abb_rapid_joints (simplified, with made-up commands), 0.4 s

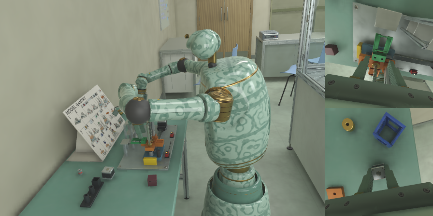R joints 104 59 -107 77 -111 74 0, 610 -440 19, 21 0 -98, -2 -100 0, 27. L joints 115 33 -98 107 -105 107 37, 453 122 129, -20 0 -98, -1 -100 0, 46. Torso joints 214. Base. Camera 142 1220 704, 17 -91 -37, -99 -15 -8
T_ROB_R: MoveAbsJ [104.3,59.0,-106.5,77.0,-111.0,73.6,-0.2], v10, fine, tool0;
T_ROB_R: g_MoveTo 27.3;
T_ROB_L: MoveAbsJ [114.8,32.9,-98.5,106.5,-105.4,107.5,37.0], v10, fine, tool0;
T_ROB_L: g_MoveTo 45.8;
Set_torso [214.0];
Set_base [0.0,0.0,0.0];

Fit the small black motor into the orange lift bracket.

T_ROB_R: MoveAbsJ [109.1,60.7,-109.2,84.6,-112.9,76.0,4.8], v80, fine, tool0;
T_ROB_R: g_MoveTo 18.7;
T_ROB_L: MoveAbsJ [120.1,39.6,-99.0,108.1,-104.8,110.9,30.5], v150, fine, tool0;
Set_torso [214.9];
Set_base [-0.1,-0.1,0.0];
